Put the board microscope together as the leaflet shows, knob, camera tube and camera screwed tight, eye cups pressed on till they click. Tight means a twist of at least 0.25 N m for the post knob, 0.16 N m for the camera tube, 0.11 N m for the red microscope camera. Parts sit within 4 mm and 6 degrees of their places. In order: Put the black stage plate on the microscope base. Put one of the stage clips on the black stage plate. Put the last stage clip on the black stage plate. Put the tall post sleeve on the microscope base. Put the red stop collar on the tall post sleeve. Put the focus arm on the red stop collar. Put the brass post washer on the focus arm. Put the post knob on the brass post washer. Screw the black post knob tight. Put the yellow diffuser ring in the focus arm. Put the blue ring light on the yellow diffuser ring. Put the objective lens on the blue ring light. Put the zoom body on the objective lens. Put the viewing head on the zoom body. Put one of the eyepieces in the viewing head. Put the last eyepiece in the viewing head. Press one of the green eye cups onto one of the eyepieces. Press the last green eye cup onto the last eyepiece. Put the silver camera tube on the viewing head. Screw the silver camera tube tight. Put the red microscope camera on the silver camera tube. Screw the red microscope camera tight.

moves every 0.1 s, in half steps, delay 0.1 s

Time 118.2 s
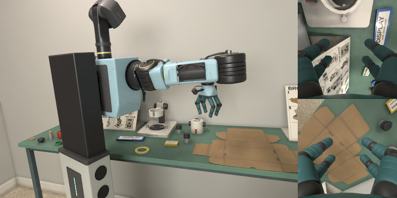C512 R563572491500600500449500586050t519467631i519533631m481533631r481468631e560515414 L473572578501600501466501406060t519538631i519461631m481461631r481538631e397508587

L404500519
L429500515
L458500509
hold
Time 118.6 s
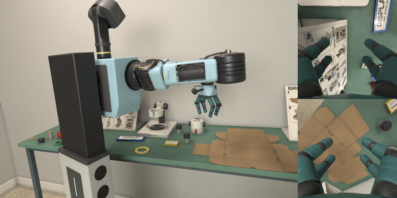C512 R563572491500600500449500586050t519467631i519533631m481533631r481468631e560515414 L456572581501600500466500406060t519538631i519461631m481461631r481538631e379512582

hold
hold
hold
hold
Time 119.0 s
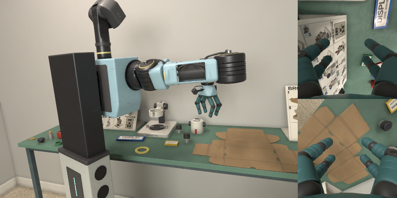C512 R563572491500600500449500586050t519467631i519533631m481533631r481468631e560515414 L454572582500600500466500406060t519538631i519461631m481461631r481538631e377513581

B500500506
B500500517
B500500530
B500500542
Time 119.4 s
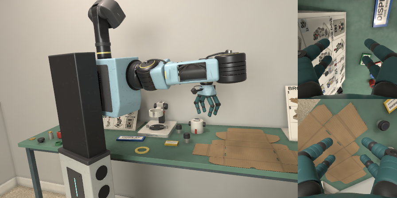C512 R562572495500600500446500584050t519467631i519533631m481533631r481468631e561515417 L450572582500600500469500405060t519538631i519461631m481461631r481538631e375513580

B500500552
L497500500 B499500561
B499500568
B500500573
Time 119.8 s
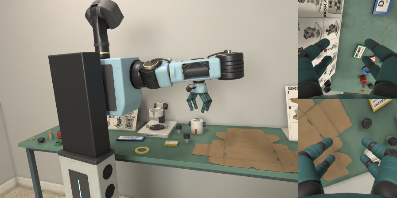C512 R556572514500600500433500574050t519467631i519533631m481533631r481468631e567515435 L431572582500600500485500401060t519538631i519461631m481461631r481538631e359513568

B500500576
B500500577
B499500576
B499500573
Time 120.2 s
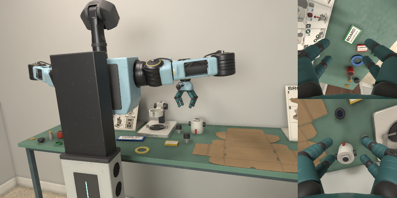C512 R543572539500600500418500557050t519467631i519533631m481533631r481468631e572515464 L406572576500600500508500400060t519538631i519461631m481461631r481538631e338513547

B500500568
B500500561
B500500551
R500500498 B500500541
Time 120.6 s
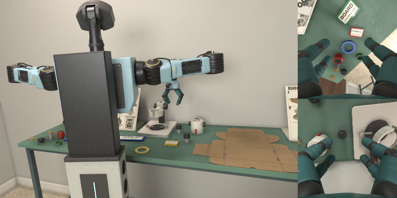C512 R527572557500600500408500540050t519467631i519533631m481533631r481468631e570515491 L385572567500600500528500404060t519538631i519461631m481461631r481538631e324513524

B500500529
B499500517
hold
hold
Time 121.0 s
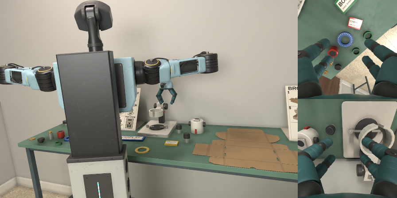C512 R520572563500600500405500533050t519467631i519533631m481533631r481468631e567515502 L378572562500600500535500406060t519538631i519461631m481461631r481538631e320513512

hold
hold
hold
hold
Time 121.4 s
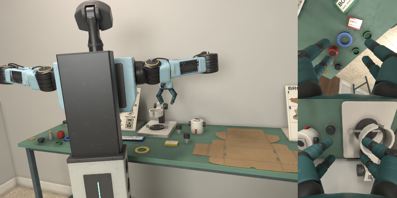C512 R520572563500600500405500533050t519467631i519533631m481533631r481468631e567515502 L378572562500600500535500406060t519538631i519461631m481461631r481538631e320513512

hold
Lt500503500i500498501m500498501r500503501
Lt500512501i500489502m500489502r500511502
Lt500521501i500480502m500480502r500521502
Lt500522500i500476500m500476500r500522500
Lt500515499i500481498m500481498r500519498
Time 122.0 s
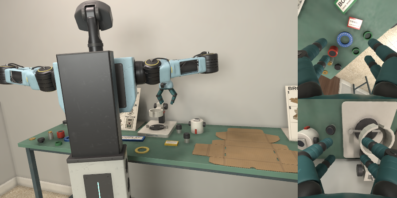C512 R520572563500600500405500533050t519467631i519533631m481533631r481468631e567515502 L378572562500600500535500406079t519548633i519453633m481453633r481547633e320513512

Lt500510498i500489498m500489498
Lt500505499
hold
R502500498 L498500498t500498500i500502500m500503500r500498500
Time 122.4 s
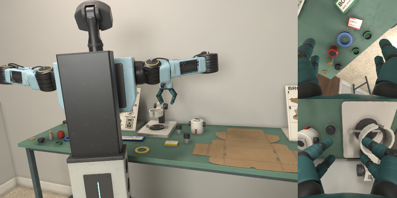C512 R520572563500600500405500533050t519467631i519533631m481533631r481468631e567515502 L378572562500600500535500406112t519566631i519435631m481434631r481565631e320513512

R522502498 L480506500500508500500t500495501i500507502m500507502r500493502
R550506498 L456516504500518500500t500498500i500503500m500502500r500498500
R584510501 L424528505500530500500t500496500i500504500m500504500r500496500
R610514501 L400536507500540500500t500493499i500506499m500506499r500494499
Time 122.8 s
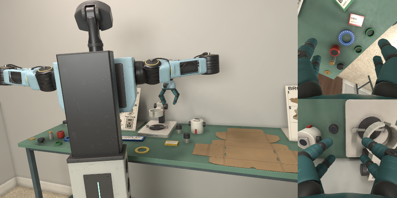C512 R525573563500600500405500533050t519467631i519533631m481533631r481468631e568517500 L373574563500600500528500404107t519562632i519439632m481438632r481561632e319514510

R624516501 L384542509500546500500t500489499i500510499m500510499r500490499
R628516499 L378544511500548502500t500497500i500503500m500502500r500498500
R612514499 L376546513500548502500t500491502i500516502m500515502r500485502
R588512499 L376544513502548502500t500492500i500507500m500507500r500493500
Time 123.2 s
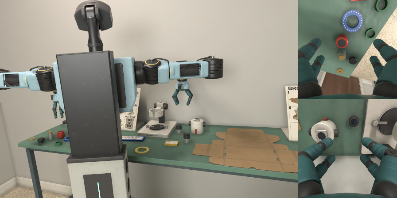C512 R547576564499600500405499533050t519467631i519533631m481533631r481468631e569521491 L353582565501600499501499400092t519554631i519446631m481445631r481555631e315518500

R554506501 L376544511502548502500t500489498i500510497m500510499r500490498
L376544511502548502500t500492494i500507492m500507495r500493493
L376546511500550502500t500487485i500512486m500509488r500490487
L376546511500550502500t500485483i500515483m500515483r500484483
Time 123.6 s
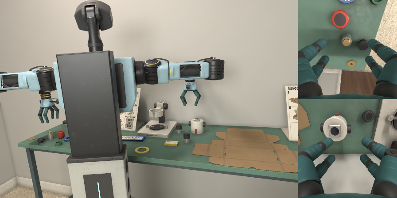C512 R556577564499600500405499533050t519467631i519533631m481533631r481468631e569522488 L331590567501600500472500404068t519542628i519458628m481457630r481543629e314520494

L376544513502548502500t500487485i500513485m500514483r500486484
R500500498 L378544513502548502500t500491490i500510489m500511487r500489488
L384550511502546502500t500493494i500508493m500509491r500492492
L396556509502542502500t500498499i500504498m500504498r500496498e508502544
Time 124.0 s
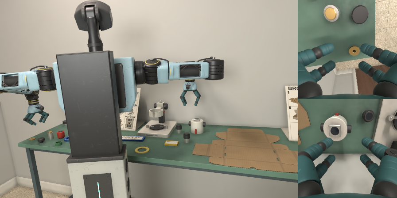C512 R556577564500600500405500533050t519467631i519533631m481533631r481468631e569522488 L309598569501600499444500417037t519526611i519473612m481472613r481527612e315521496

Re500502504 L424558507502530504500t500494497i500510495m500510495r500490495e510502544
L456556504502516504500t500498500i500502499m500503499r500497499
L482538502i500501499
L496518500502502502500
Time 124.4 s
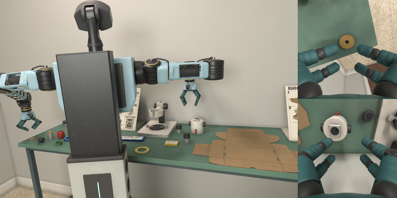C512 R556577564500600500405500533050t519467631i519533631m481533631r481468631e569522488 L297609571501600499431500427025t519521609i519480608m481479609r481520608e316522503

hold
hold
hold
hold
hold
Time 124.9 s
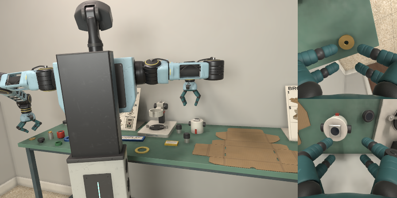C512 R556577564500600500405500533050t519467631i519533631m481533631r481468631e569522488 L297610571500600500431500428028t519522609i519478609m481478609r481521609e316522504

L502500498
hold
L502500498
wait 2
L502516500
L502536500
L502552500
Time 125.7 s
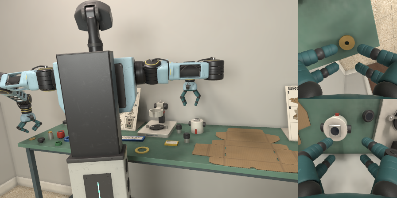C512 R556577564500600500405500533050t519467631i519533631m481533631r481468631e569522488 L297611571500600500431500428028t519522609i519478609m481478609r481521609e317523504

L502556498
L500550498
L500540498500500500500
L500524498
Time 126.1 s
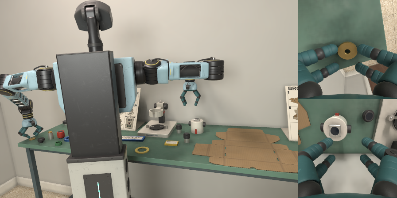C512 R556577564500600500405500533050t519467631i519533631m481533631r481468631e569522488 L297620571500600500431500428028t519522609i519478609m481478609r481521609e318526509

hold
hold
Lt500495500i500505500m500505500r500495500
L502500498
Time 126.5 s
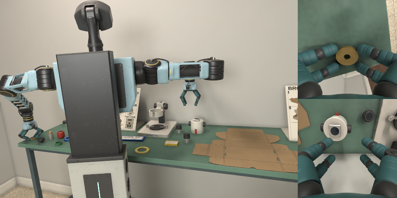C512 R556577564500600500405500533050t519467631i519533631m481533631r481468631e569522488 L297624571500600500431500428028t519522609i519478609m481478609r481521609e319527511

L502504498t500495500m500505500
Lt500495500i500505500m500505500r500495500
Lt500495500i500505500m500505500r500495500
Lt500495500m500499500r500501500
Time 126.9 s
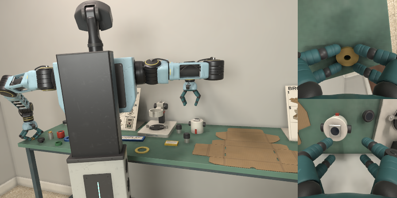C512 R556577564500600500405500533050t519467631i519533631m481533631r481468631e569522488 L297624571500600500431500428017t519516609i519483609m481483609r481517609e319527511

Lt500499499i500502499m500502499r500498499
Lt500497498i500505497m500505497r500495497
L500500500
L500494500r500494498
L500484500t500497498i500505497m500506497r500494497
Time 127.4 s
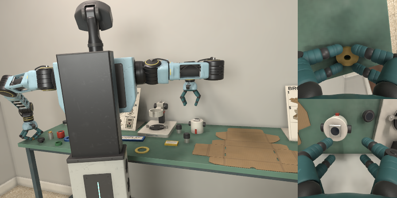C512 R556577564500600500405500533050t519467631i519533631m481533631r481468631e569522488 L297624571500600500431500428011t519513609i519486609m481485609r481516609e319527511

L500470498i500505497r500493497
L500456498t500497498i500506497m500508496r500492496
L498448496t500496497i500507496m500508495r500492495
L500448498m500509495r500491495
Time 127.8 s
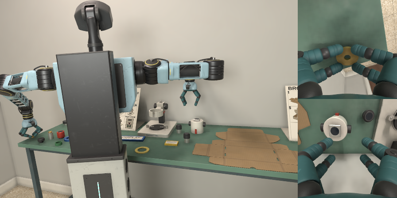C512 R556577564500600500405500533050t519467631i519533631m481533631r481468631e569522488 L297619571500600500431500428010t519512608i519486608m481485609r481515610e318525508

L500464498i500507495m500509494r500490494
Lt500495497i500508495m500510494
Lm500511493r500489493
Lt500494496i500509494m500511492r500488492
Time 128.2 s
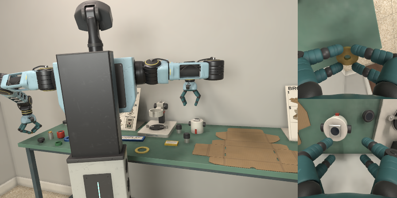C512 R556577564500600500405500533050t519467631i519533631m481533631r481468631e569522488 L297613571500600500431500428010t519512608i519486608m481485610r481515610e317524505

Li500510494m500512492
L502494498i500510493m500512491r500487491
L506474498
L514450496
L540434494
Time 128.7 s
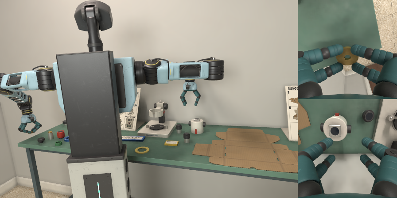C512 R556577564500600500405500533050t519467631i519533631m481533631r481468631e569522488 L297612571500600500431500428009t519512608i519486608m481485610r481515610e317523505

L568428491t500493495i500512492m500514490r500486490
L590430491t500492494i500513490m500515488r500484488
L600436489m500516488
L604440489t500491493i500514489m500516487r500483487
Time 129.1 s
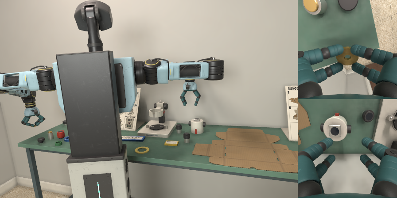C512 R556577564500600500405500533050t519467631i519533631m481533631r481468631e569522488 L307600570500600500431500428009t519512608i519487608m481485610r481515610e315521497

L602444487
L586452489
L566464491
L538478494
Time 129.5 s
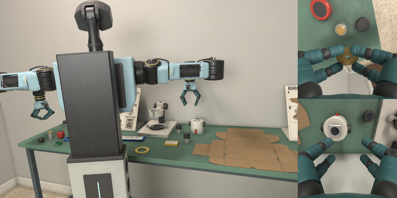C512 R556577564500600500405500533050t519467631i519533631m481533631r481468631e569522488 L325590568499600500431500428007t519511607i519488607m481485610r481515610e314521494

L518490496t500493496i500511493m500517486
Lt500496498i500506498m500514489r500487490
Lt500497499i500504499
hold
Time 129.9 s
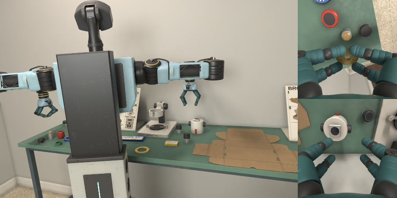C512 R556577564500600500405500533050t519467631i519533631m481533631r481468631e569522488 L330587568500600500431500428003t519510606i519491605m481484611r481515610e314520494

L500498498i500503499 B500499499
B498493491
B496480475
B493467458
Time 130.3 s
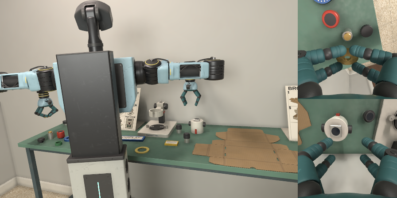C512 R557577563500600500406500534050t519467631i519533631m481533631r481468631e570522487 L331588569500600500430500428003t519510606i519491605m481484611r481515610e316520495

R514506496500500502500 Li500503500m500514488r500486489 B490457445
B488451437
B487449435
B488452439
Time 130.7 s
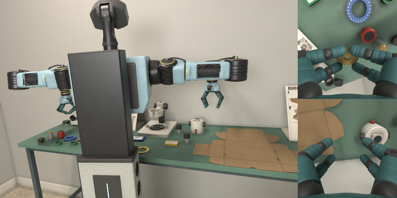C512 R588578539500600500412500548050t519467631i519533631m481533631r481468631e589522462 L366587580500600500420500440003t519510606i519491605m481484611r481515610e338520509

Li500502501 B490460448
B493471462
B497485480
hold
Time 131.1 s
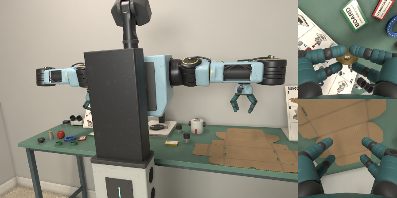C512 R616578510500600501421499561050t519467631i519533631m481533631r481468631e604522435 L402587585499600500412499453003t519510607i519491606m481484611r481515610e363520520

hold
hold
Lt500497499i500501502m500515487r500486488
hold
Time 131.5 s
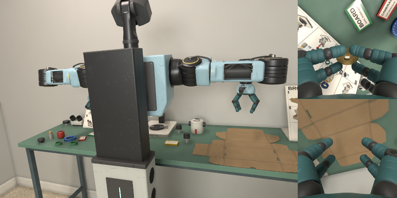C512 R615577510500600500421500561050t519467631i519533631m481533631r481468631e604522433 L403588587500600499411500454003t519510607i519491606m481484611r481515610e365520521

hold
hold
hold
Li500500503
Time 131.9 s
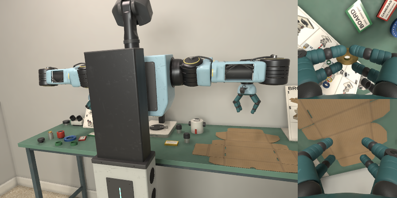C512 R616577509500600500421500561050t519467631i519533631m481533631r481468631e604522433 L404587586500600500411500454003t519510607i519491606m481484611r481515610e365520521

hold
hold
L523496492500504500500t500498499i500499503m500514487r500487489
L549492488500508500500
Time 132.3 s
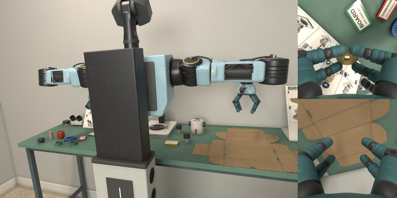C512 R616577509500600500421500561050t519467631i519533631m481533631r481468631e604522433 L404587586500600500411500454003t519510607i519491606m481484611r481515610e365520521

L578488482500512500500
L598486478502514499500
L608486475502514499500
L611484474502516499500t500497498i500500503m500515486r500486488
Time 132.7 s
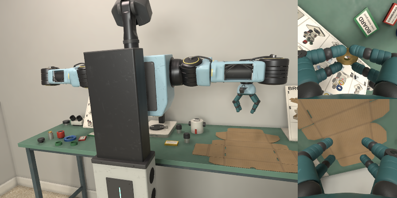C512 R616577509500600500421500561050t519467631i519533631m481533631r481468631e604522433 L415586584500600500409500460003t519510607i519491606m481484611r481515610e367520525

L611484474500516500500i500501502m500516485r500485487
L612484476500516500500t500496497i500502501m500517483r500484485e550486561
L611484480502516499500e559482565
L612484482502516499500e563484563
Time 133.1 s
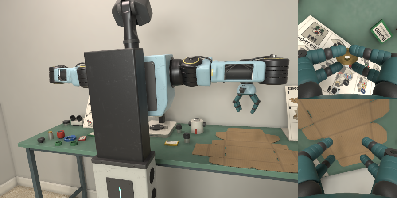C512 R616577509500600500421500561050t519467631i519533631m481533631r481468631e604522433 L435583580499600501405499469003t519510607i519491607m481484611r481515610e374518535

L613484490501516497500e571486563
L613486496501516497500e581486562
L612484507502518499500
L609484517502518499500i500502502
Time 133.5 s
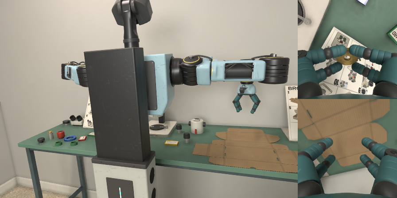C512 R616577509500600500421500561050t519467631i519533631m481533631r481468631e604522433 L456580578499600502402499478002t519510607i519491607m481483611r481515610e387515547

L609482525502516499500
L607484532502516499500
L605484537502516499500
L602484542502516499500
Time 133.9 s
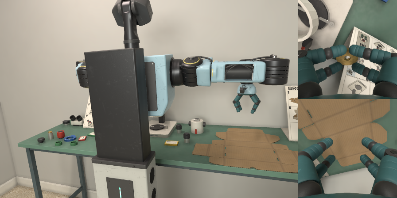C512 R616577509500600500421500561050t519467631i519533631m481533631r481468631e604522433 L476578582498600502401498488002t519510607i519491607m481483611r481515610e405514556

L601484544501516497500e613496517
L602484546503516497500
L600484547504516499500
L597484544504516499500
